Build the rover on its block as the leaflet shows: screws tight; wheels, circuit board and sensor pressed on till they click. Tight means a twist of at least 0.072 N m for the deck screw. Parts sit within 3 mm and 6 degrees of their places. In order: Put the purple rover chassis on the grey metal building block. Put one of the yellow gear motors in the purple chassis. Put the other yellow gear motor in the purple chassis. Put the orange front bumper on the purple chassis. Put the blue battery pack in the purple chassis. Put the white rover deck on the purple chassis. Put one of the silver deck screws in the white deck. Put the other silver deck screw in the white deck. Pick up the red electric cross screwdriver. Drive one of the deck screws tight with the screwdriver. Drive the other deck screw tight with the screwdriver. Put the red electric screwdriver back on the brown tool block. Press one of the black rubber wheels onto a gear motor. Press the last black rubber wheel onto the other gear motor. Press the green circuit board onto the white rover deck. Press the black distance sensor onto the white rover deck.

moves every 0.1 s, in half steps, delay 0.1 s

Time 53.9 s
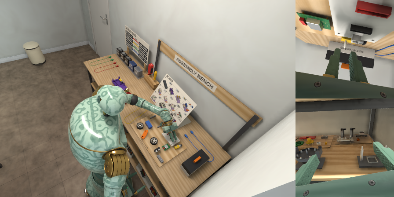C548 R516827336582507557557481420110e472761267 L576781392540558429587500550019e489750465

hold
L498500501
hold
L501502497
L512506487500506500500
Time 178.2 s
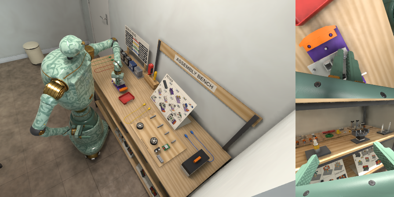C548 R402826429599507507509481402110e328761392 L445779537496599484401498511008e427708614

L500506500
L500506500
L499504498
L500500500
hold
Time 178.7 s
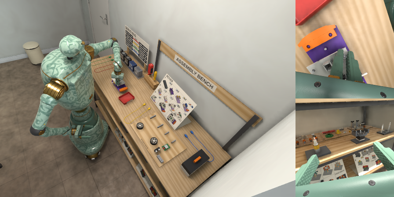C548 R401826429599507507509481402110e328761392 L445779537497599484401498511008e427709614

hold
hold
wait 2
L497500499500500500511
hold
L500500500
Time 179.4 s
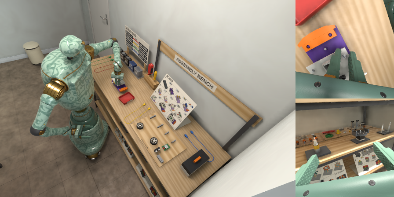C548 R402826429599507507509481402110e328761392 L444779537496599484401498511019e427709614

hold
hold
hold
L499480498
L501458497
L506430493501494497500
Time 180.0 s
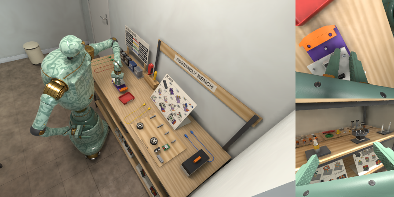C548 R402826429599507507509481402110e328761392 L445775537497599484401498511019e427707614

L515412490505490496500
L532400488508486493500
L548398485508482488540
L557400486507480484540
L565404490506482483540
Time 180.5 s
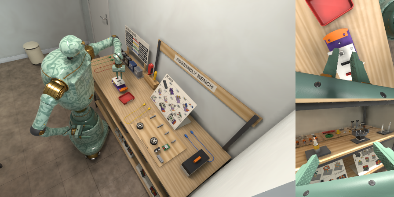C548 R402826429599507507509481402110e328761392 L454750534508599490400507497055e433698610

L572408497505482481500
L579412503503482481500e518454480
L586422511502482484500e512458480
L592432520501482487500
L596448531500482489500
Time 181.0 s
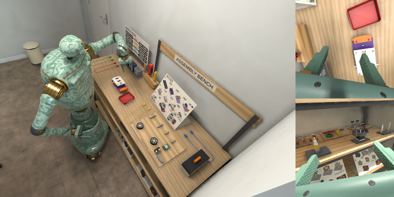C548 R401827429599507507509481402110e328761392 L476728536523597495404522481064e437688605

L601460538502482493500
L603476548501484497500
L600490553501484502500
L596500559498484507500
L593504562500484511500
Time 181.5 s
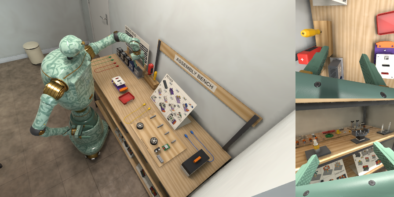C548 R402826429599507507509481402110e328761392 L502722548523597499408521467064e441685600

L588508566500484515500
L584512572498484518500
L571518582499484520500
L555526590501484519500
L534534592501486514500
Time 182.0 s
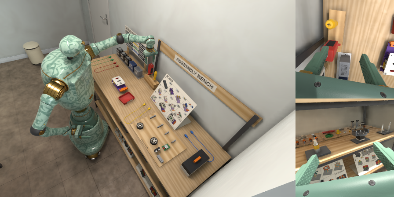C548 R402826429599507507509481402110e328761392 L523726568505600500412504453064e450683586

L518542585502486510500
L509544561502490506500
L504538533503496503500
L503524512
hold
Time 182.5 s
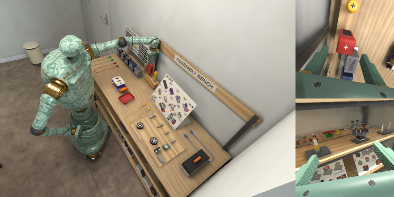C548 R402826429599507507509481402110e328761392 L525735581499600501415500447064e454688581

hold
hold
L497524497499498498500
L495548493500496494500
L495564498
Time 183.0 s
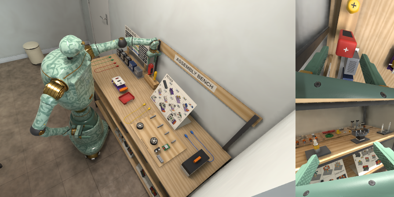C548 R402827429599507507509481402110e328761392 L525740581501600501416501446064e452691585

L498568501
L500570500
L499566498
L498558501
L498546501
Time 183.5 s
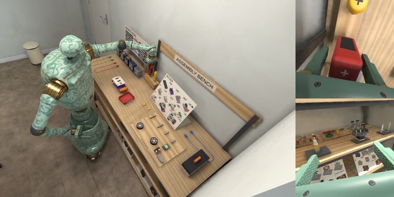C548 R402826429599507507509481402110e328761392 L525758581502600501416502446064e452700588

L500526500
hold
hold
L498498501500500500460
L498498501500500500460
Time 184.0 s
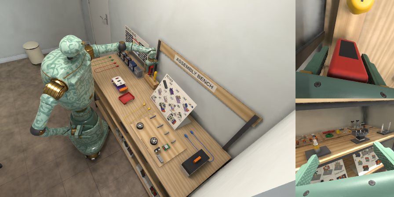C548 R402826429599507507509481402110e328761392 L525761581502600501416502446059e452701588

L500498500500500500460
L500498500500500500490
L500498500500500500490
L500498500500500500490
hold
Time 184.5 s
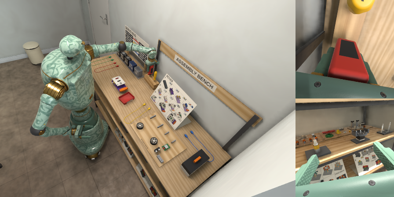C548 R402826429599507507509481402110e328761392 L525761581502600501416502446042e452701587

hold
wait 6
L497480499
L497458499
L500430500
L497408497
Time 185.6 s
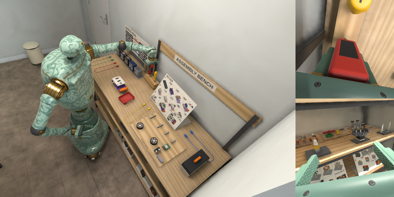C548 R402826429599507507509481402110e328761392 L525756581502600501416502446042e452697588

L490402480
L477408464
L457424446
L438440436
L422456438
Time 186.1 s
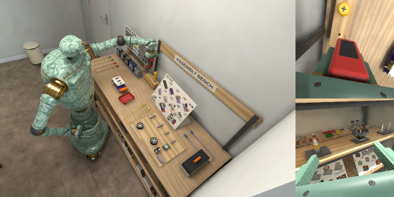C548 R402827429599507507509481402110e328761392 L519734572502600501416503446042e447686593

L410464447499498503500
L401474457
L396482466
L391488474
L389492481
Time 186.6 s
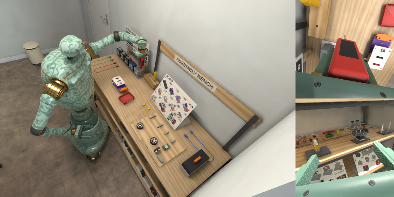C548 R402826429599507507509481402110e328761392 L494727561503600501417503445042e435686606

L390496488
L388500495
L389504501499498503500
L390506511
L396514526
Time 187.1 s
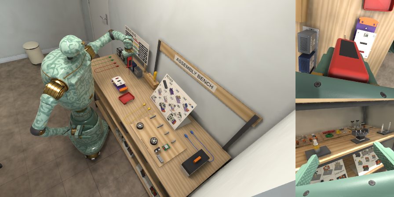C548 R402826429599507507509481402110e328761392 L465727559503600501417502444042e421691617

L405522542
L422532552
L440538554
L462538539
L480532521503498501500
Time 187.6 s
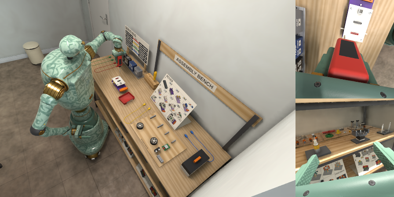C548 R402826429599507507509481402110e328761392 L445735571502600500417502444042e400701626

L494518507
hold
hold
hold
L501508497498500501500
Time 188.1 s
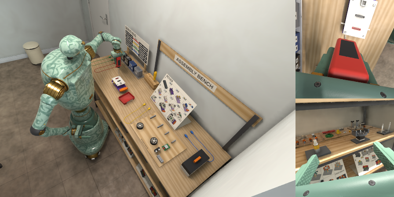C548 R402826429599507507509481402110e328761392 L443739572502600501417502444042e398702626

L504518494496500500500
L504514494
hold
hold
hold
hold
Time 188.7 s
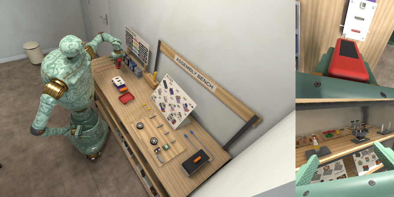C548 R402826429599507507509481402110e328761392 L444742571502600499417501444042e398702626

L498502501
L498504501
L499504498
L499504498
L500506500
L500506500
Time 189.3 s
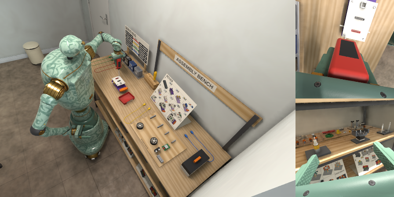C548 R402826429599507507509481402110e328761392 L444743571502600499417501444042e397703626

L500504500
L500506500
hold
hold
hold
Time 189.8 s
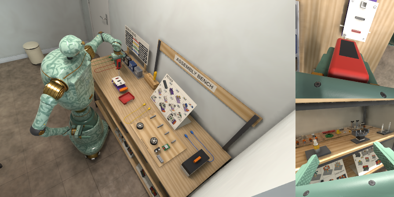C548 R401827429599507507509481402110e328761392 L444744571502600500418501443042e397703626

hold
hold
hold
hold
L500506500
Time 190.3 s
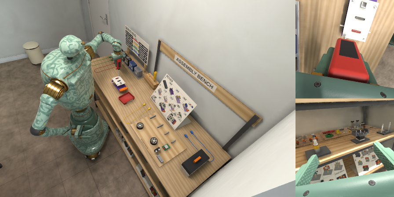C548 R401826429599507507509481402110e328761392 L444744571502600500418501443042e397703626

hold
hold
hold
hold
L500506500
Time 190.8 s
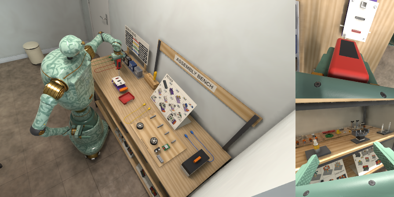C548 R401826429599507507509481402110e328761392 L444744571502600500417501444042e397703626

hold
hold
hold
hold
L500506500
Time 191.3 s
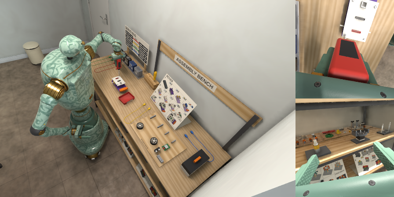C548 R401826429599507507509481402110e328761392 L444744572502600500417501444042e397703626

hold
hold
hold
L500506500
hold
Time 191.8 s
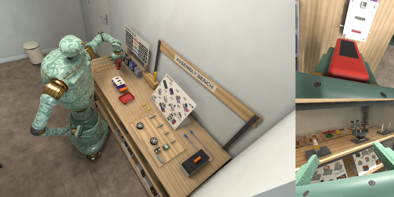C548 R401826429599507507509481402110e328761392 L444744572502600500417501444042e397703626

hold
hold
L499506498
hold
L500506500
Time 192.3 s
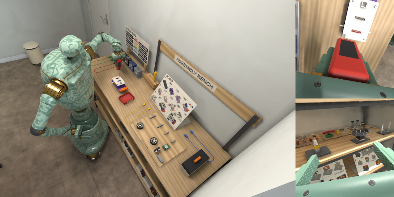C548 R401826429599507507509481402110e328761392 L444744571502600500418501444042e397703626

hold
L500506500
hold
hold
hold
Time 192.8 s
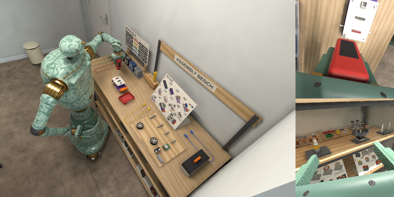C548 R401826429599507507509481402110e328761392 L444744571502600500417501444042e397703626

L500506500
hold
hold
hold
L500506500
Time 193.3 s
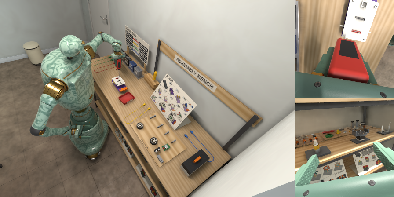C548 R402826429599507507509481402110e328761392 L444745571502600500417501444042e397703626

hold
hold
hold
L500506500500502500500
hold
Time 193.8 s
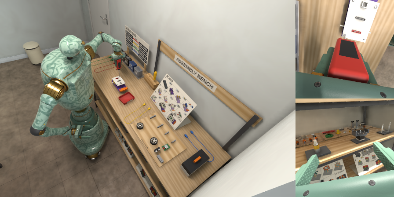C548 R401826429599507507509481402110e328761392 L444745572502600499418501443042e397703627

hold
hold
L499506498
hold
hold
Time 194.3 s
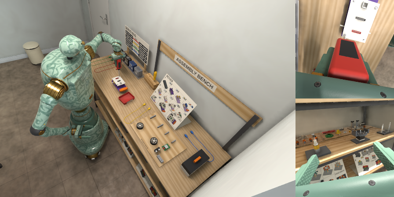C548 R401826429599507507509481402110e328761392 L444745572502600499419501442042e397703627

hold
hold
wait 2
L500504500500494500500
L500502500500486500500
L500498500500484500500
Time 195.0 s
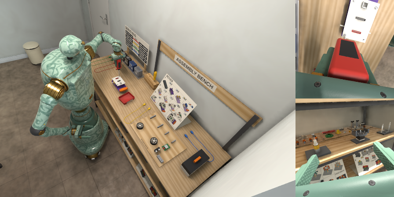C548 R401826429599507507509481402110e328761392 L444745571502600500420502440042e397703626

L500496500500488500500
L500490500
L500486500500498500500
hold
hold
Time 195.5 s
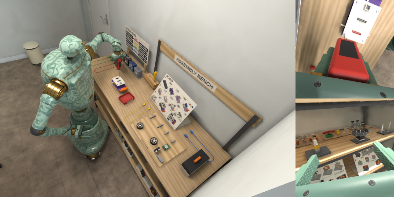C548 R402826429599507507509481402110e328761392 L444743571502600500425501434042e398702626

hold
L497498499
L499494498500502500500
L504480499500506500500
L514466497500512500500
L537454490500520500500
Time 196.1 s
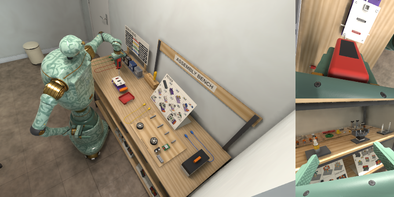C548 R402826429599507507509481402110e328761392 L445741571502600500423501437042e400701626

L560446478500526500500
L571446461500530500500
L567452441500532500500
L544468420499534498500
L513486407499534498500e572468454
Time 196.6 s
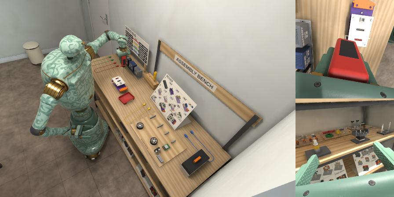C548 R402826429599507507509481402110e328761392 L460728561501600500409500458042e421692617

L476506411499534498500e551478465
L445522425500534500500
L428536449498532501500
L428542470498528501500
L449542486498518501500
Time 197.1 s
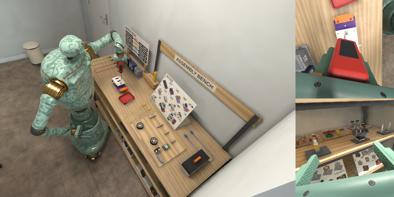C548 R402827429599507507509481402110e328761392 L450733542501600500401501488042e430691612

L472534494498510501500
L488520498
hold
hold
hold
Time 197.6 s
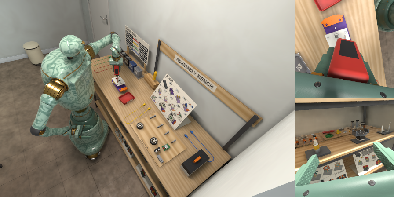C548 R402826429599507507509481402110e328761392 L445740541501600499400501495042e429693612

hold
hold
L498500501
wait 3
L501504491503500501500
L502512482
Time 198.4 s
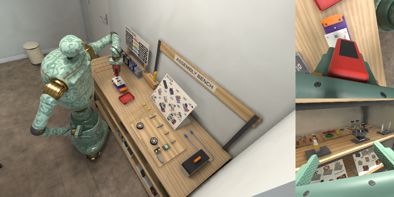C548 R402826429599507507509481402110e328761392 L445740540501600499400501495042e430693612

L502510484
hold
hold
hold
hold
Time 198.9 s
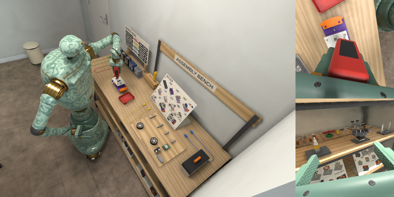C548 R402826429599507507509481402110e328761392 L445742538500600500400500495042e432693610

L500500500
L500504500
L498504501
L498504501
L500504500
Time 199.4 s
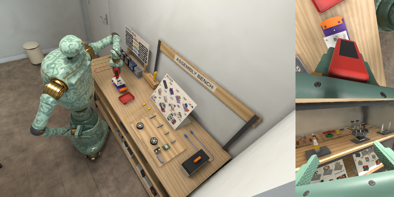C548 R402826429599507507509481402110e328761392 L445743539500600500400500495042e432694610

L500504500
L500504500
L500506500
L500506500
hold
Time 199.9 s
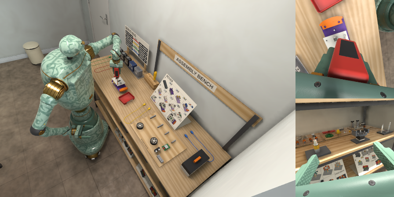C548 R401826429599507507509481402110e328761392 L445744539500600500400500495042e432694610

hold
L500506500
hold
hold
L500506500
